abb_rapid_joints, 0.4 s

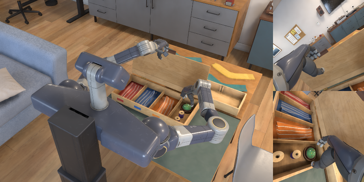R joints 33 81 -87 61 94 -52 -33, 651 -145 100, 10 -7 -99, 58 81 0, 67, tips 15 6 124, 24 87 125, 6 87 125, -10 40 66, -21 39 59. L joints 17 87 -62 75 30 -74 50, 697 64 336, 44 -1 -90, -90 1 -44, 47, tips 14 -16 124, 21 -78 126, 4 -78 125, -13 -78 122, -28 -81 109. Torso joints 522. Base. Camera -506 -506 1207, 64 40 -66, 53 -85 0
T_ROB_R: MoveAbsJ [33.3,81.1,-87.1,61.3,94.0,-52.3,-33.4], vmax, fine, tool0;
T_ROB_R: g_MoveTo 66.5;
T_ROB_R: Set_thumb [14.9,6.0,124.5];
T_ROB_R: Set_index [23.7,87.5,125.0];
T_ROB_R: Set_middle [6.2,87.5,125.4];
T_ROB_R: Set_ring [-9.7,40.1,66.1];
T_ROB_R: Set_little [-20.9,39.5,59.3];
T_ROB_L: MoveAbsJ [16.6,87.3,-62.3,74.8,30.0,-74.1,49.9], vmax, fine, tool0;
T_ROB_L: g_MoveTo 47.1;
T_ROB_L: Set_thumb [14.5,-15.9,124.4];
T_ROB_L: Set_index [21.0,-77.8,125.5];
T_ROB_L: Set_middle [4.2,-78.2,125.1];
T_ROB_L: Set_ring [-12.8,-78.4,121.9];
T_ROB_L: Set_little [-27.6,-80.8,108.9];
Set_torso [522.0];
Set_base [0.0,0.0,0.0];

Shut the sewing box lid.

T_ROB_R: MoveAbsJ [38.4,81.4,-86.8,66.8,93.6,-53.5,-32.7], vmax, fine, tool0;
T_ROB_R: g_MoveTo 66.3;
T_ROB_R: Set_thumb [14.9,5.8,124.4];
T_ROB_R: Set_index [23.7,87.7,124.8];
T_ROB_R: Set_middle [6.1,87.6,125.4];
T_ROB_R: Set_little [-21.6,39.6,58.8];
T_ROB_L: MoveAbsJ [15.5,87.7,-62.0,71.6,30.4,-72.7,48.7], vmax, fine, tool0;
T_ROB_L: g_MoveTo 47.4;
T_ROB_L: Set_index [21.0,-77.3,125.5];
T_ROB_L: Set_middle [4.2,-77.8,125.0];
T_ROB_L: Set_ring [-12.8,-78.6,121.9];
T_ROB_L: Set_little [-27.6,-81.0,108.9];
Set_base [-0.1,0.0,0.0];
